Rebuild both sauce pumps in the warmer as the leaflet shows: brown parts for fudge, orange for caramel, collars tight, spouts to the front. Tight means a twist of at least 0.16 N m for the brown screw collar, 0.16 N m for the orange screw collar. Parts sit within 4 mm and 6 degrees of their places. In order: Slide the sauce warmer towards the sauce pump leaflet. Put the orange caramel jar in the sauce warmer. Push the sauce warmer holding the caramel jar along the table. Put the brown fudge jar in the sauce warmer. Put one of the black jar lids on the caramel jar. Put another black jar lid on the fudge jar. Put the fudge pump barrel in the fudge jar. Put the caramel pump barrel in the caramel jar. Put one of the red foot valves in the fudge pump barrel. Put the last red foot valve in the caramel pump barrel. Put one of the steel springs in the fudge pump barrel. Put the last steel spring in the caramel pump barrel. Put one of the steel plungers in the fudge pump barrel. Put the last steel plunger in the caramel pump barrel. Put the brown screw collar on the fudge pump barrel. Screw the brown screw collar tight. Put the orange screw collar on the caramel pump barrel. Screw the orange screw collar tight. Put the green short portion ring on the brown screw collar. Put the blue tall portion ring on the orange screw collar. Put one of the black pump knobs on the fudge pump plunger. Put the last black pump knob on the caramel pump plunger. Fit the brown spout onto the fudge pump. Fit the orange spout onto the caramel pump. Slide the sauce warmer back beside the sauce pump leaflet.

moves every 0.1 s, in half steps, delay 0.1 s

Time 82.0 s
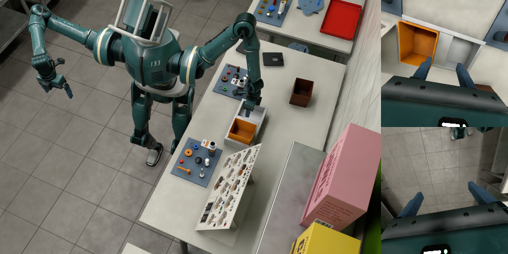C558 R337824494500600500596499472110e317774567 L563876505499600500531500595051e544751525

L549502532500468500500
L553500533500466500500
L553500533500466500500
L550500534500466500500
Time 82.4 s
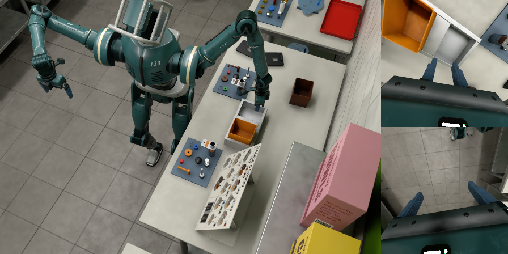C558 R337824495500600500596499472110e317774567 L573876512499600500509500600036e546753531

L550502534500464500500e510512512
L550502534500466500500
L551502537501466498500
L548504538501466498500
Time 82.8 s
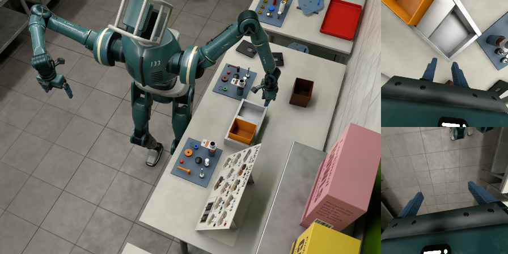C558 R337824494500600500596499472110e317774567 L586877520499600499479501598036e549758536

L548508538502466501500
L553510538500466500500
L552512540500466500500
L551512541501466498500
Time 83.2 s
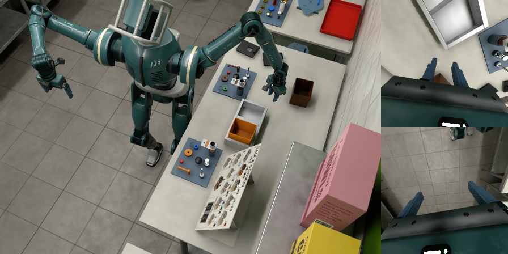C558 R337824494500600500596499472110e317774567 L597879529498600499454500589036e554763539

L551514541501466498500
L553514541500466500500
L553516541500466500500
L554516543503464499500
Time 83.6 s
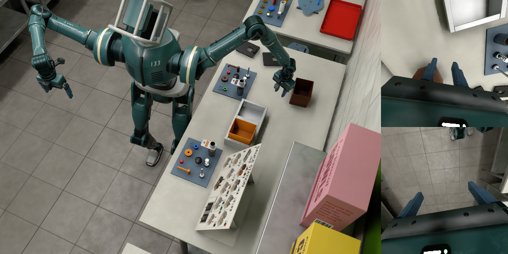C558 R337824495500600500596499472110e317774567 L609882538499600499433500574036e558771541

L554518543503466499500
L554518543500466500500
L553518545500466500500
L553516545501466498500
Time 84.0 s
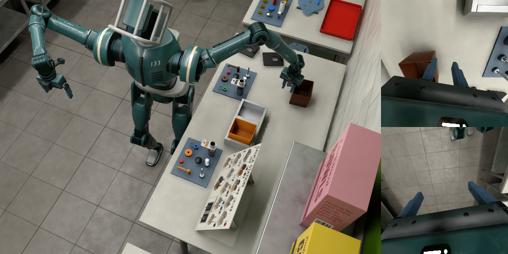C558 R337824495500600500596499472110e317774567 L621886548498600499415499553036e564783543

L551514541501466498500
L545514539501470498500e511566528
L535512529501478498500e502556535
L520506522500486500500
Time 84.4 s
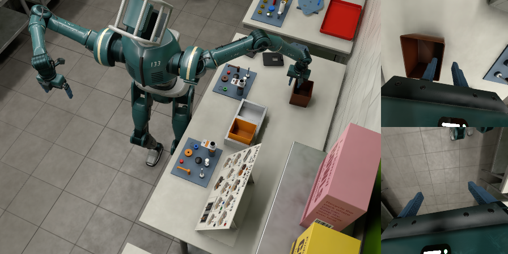C558 R337824495500600500596499472110e317775567 L630889556499600499406500533036e566796547

L508502511500492500500
L502502501
hold
hold
L500502500
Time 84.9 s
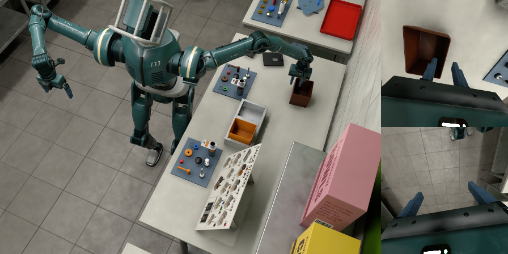C558 R337824495500600500596500472110e317774567 L631890557499600499405500530036e566798548

L500506500e498506508
L500510500
L501512503
L502512501
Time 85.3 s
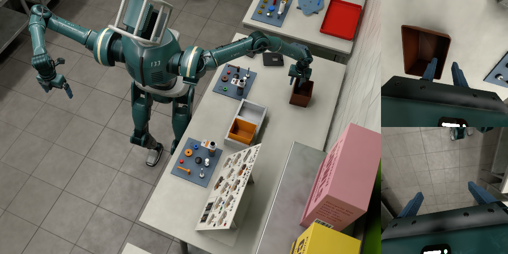C558 R337824495500600500596500472110e317774567 L631891557499600499405500530036e566799549

L500512500503500499500
L500512500
L500510500
L502510501
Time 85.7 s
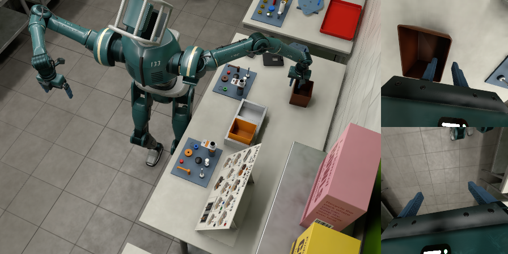C558 R337824495500600500596500472110e317774567 L632894557500600500405500530036e566802549

L500512500
L500512500
L500510500
L500510500
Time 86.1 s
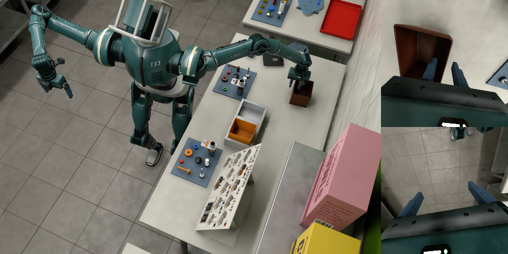C558 R337824495500600500596499472110e317774567 L632896557500600500405500530036e566804550

L502512501500502500500
L502512501
L500512500
L500512500
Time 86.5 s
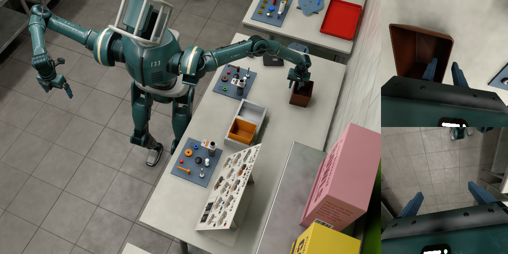C558 R337824495500600500596500472110e317774567 L632899557499600500405500531036e566808551

L502510501
hold
hold
hold
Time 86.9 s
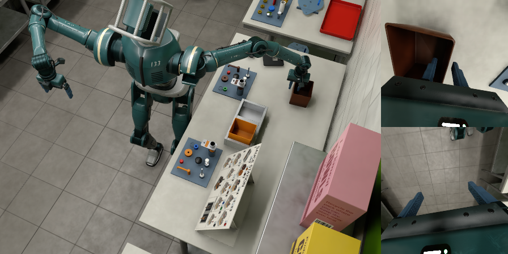C558 R337824495500600500596500472110e317774567 L632900557499600500405500531036e566809551

L500500500501500498464
hold
hold
hold
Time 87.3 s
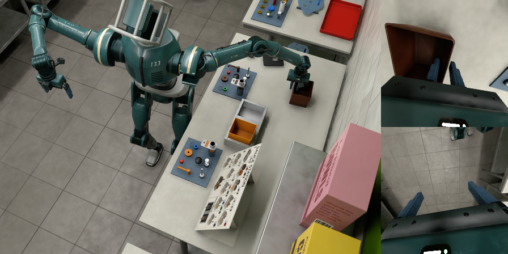C558 R337824495500600500596500472110e317774567 L632900557500600500405500531015e566809551

hold
hold
hold
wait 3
L500488500e495494511
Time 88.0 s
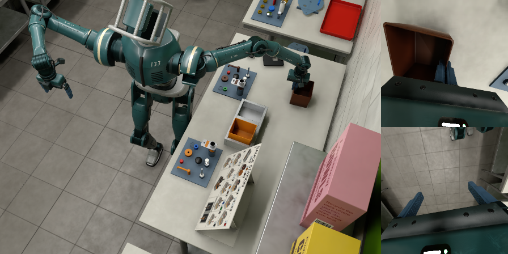C558 R337824495500600500596500472110e317774567 L632900557500600500405500531002e566809551

L497472501
L494448504
L487432503
L476438499499508502500
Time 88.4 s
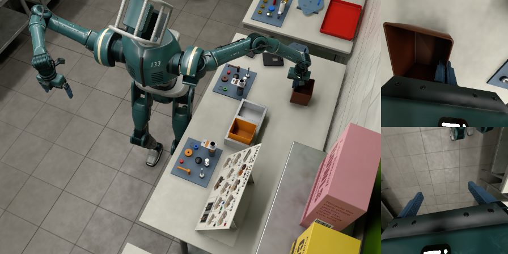C558 R337824495500600500596500472110e317774567 L631893558500600500405500531002e564799554

L468452493499518502500
L466466492498526499500
L466478492498530499500
L462484490499532502500
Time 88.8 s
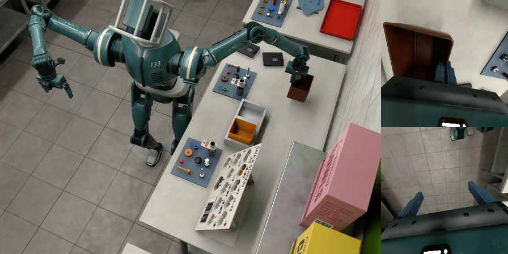C558 R337824494500600500596500472110e317774567 L624883556500600500411500545002e559787558

L459486488500532500500
L459488488500532500500
L459488488499532502500e481462506
L459488488499532502500e484458496
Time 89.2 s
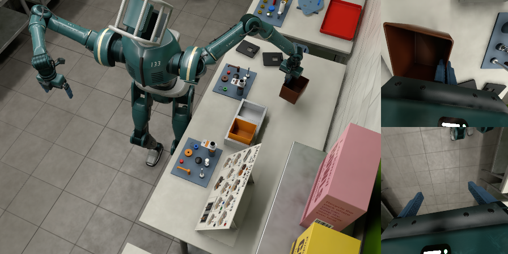C558 R337824495500600500596500472110e317774567 L615880554500600500425500566002e554779560

L457488487500532500500e486454484
L456488485498532499500e487454473
L457486487497532501500e489454465
L459486488499532502500e489458463
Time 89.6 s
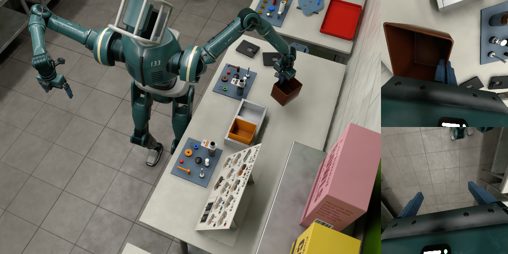C558 R337824494500600500596500472110e317774567 L606878551500600499443500582002e551769555

L459488488500532500500e489460461
L459490488500530500500e488464462
L462490492500528500500e489468465
L472492493500522500500e493478474
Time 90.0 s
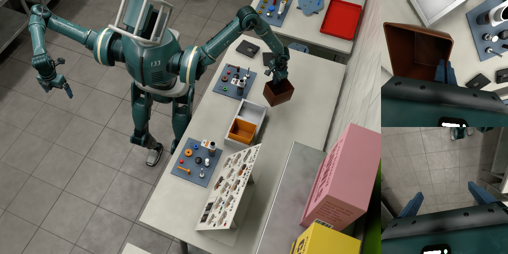C558 R337824494500600500596500472110e317774567 L597875548499600500464500593002e549761546

L482494495499514502500e495486484
L492498498499506502500
hold
hold
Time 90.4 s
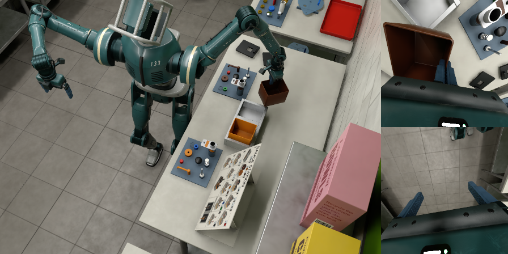C558 R337824494500600500596500472110e317774567 L593874548499600500473500596002e548759544

hold
L499498497498502499500
L499498493 B500500502
L501498489 B500499504
L503500486500502500500 B499498506
